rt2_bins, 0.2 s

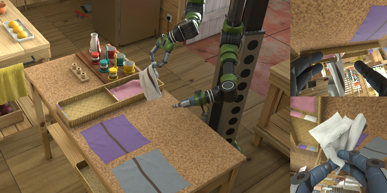R 457 196 283, 52 25 -82, -62 77 -17, 0, tips 0 -4 142, 12 7 145, -12 7 145. L 380 389 171, 51 -58 -63, 85 44 29, 54, tips 0 36 146, 12 -35 147, -12 -35 147. Base. Camera 904 1535 1183, -23 -75 -61, -96 26 3

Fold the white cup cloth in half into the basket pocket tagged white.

0 125 129 144 127 128 134 255 128 128 128 128 128 128 128 128 128 129 123 134 118 120 126 145 128 128 128 128 128 128 128 128 128 128 128 128
